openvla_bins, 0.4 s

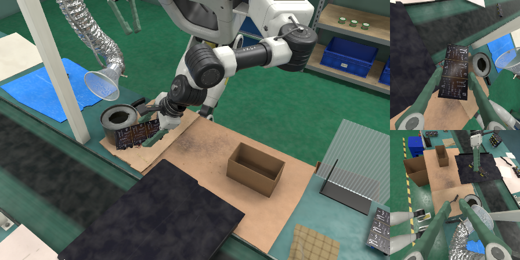R -221 -357 1061, 34 92 20, -66 38 -65, 22. L -155 5 950, -56 43 71, -22 -90 37, 67. Camera 1658, 0 -69 -72

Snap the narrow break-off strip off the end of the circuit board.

124 142 128 119 101 145 46 145 60 144 168 144 132 117
